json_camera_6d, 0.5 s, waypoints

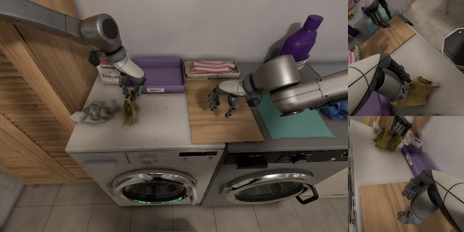R 170 -20 614, 0 65 76, -71 -53 46, 39, tips 14 23 134, 25 79 135, 6 78 136, -11 79 131. L -167 -76 634, -32 63 71, -95 -21 -24, 0, tips 18 -45 133, 25 -61 135, 6 -60 134, -11 -57 131. Base. Head 0 49. Camera 547, 0 -66 -76
{"right": {"position": [0.170, -0.020, 0.614], "rotation": [-0.701, 0.540, -0.467, -0.714, -0.529, 0.459], "gripper": 0.039, "thumb": [0.014, 0.023, 0.134], "index": [0.025, 0.079, 0.135], "middle": [0.006, 0.078, 0.136], "ring": [-0.011, 0.079, 0.131]}, "left": {"position": [-0.167, -0.076, 0.634], "rotation": [0.000, 0.749, -0.663, -0.946, -0.214, -0.242], "gripper": 0.000, "thumb": [0.018, -0.045, 0.133], "index": [0.025, -0.061, 0.135], "middle": [0.006, -0.060, 0.134], "ring": [-0.011, -0.057, 0.131]}, "base": [0.000, 0.000, 0.000], "head": [0.000, 0.851]}

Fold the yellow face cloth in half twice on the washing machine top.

{"right": {"position": [0.174, -0.016, 0.614], "rotation": [-0.704, 0.539, -0.462, -0.710, -0.530, 0.464], "gripper": 0.039, "thumb": [0.014, 0.023, 0.134], "index": [0.025, 0.079, 0.135], "middle": [0.006, 0.077, 0.136], "ring": [-0.011, 0.078, 0.131]}, "left": {"position": [-0.134, -0.059, 0.653], "rotation": [-0.003, 0.750, -0.661, -0.889, -0.304, -0.341], "gripper": 0.000, "thumb": [0.019, -0.060, 0.126], "index": [0.023, -0.051, 0.131], "middle": [0.006, -0.056, 0.132], "ring": [-0.011, -0.057, 0.131]}, "base": [0.000, 0.000, 0.000], "head": [0.001, 0.852]}
